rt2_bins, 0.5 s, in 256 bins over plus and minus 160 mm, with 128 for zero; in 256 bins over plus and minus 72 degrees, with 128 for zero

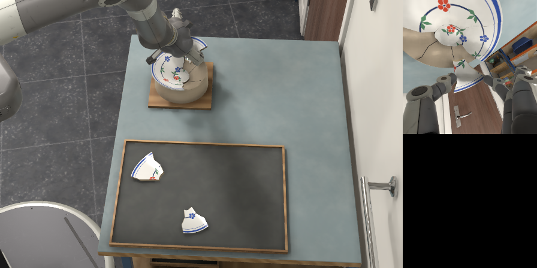R 703 34 930, 59 28 -76, -7 95 29, 60, tips 0 -42 176, 30 106 172, 0 41 178, -30 109 170. Base. Camera -72 -1169 2359, 34 50 -79, 83 -56 0

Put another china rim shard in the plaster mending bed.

0 128 132 116 128 128 128 180 128 128 128 128 128 128 128 128 128 128 128 128 128 128 128
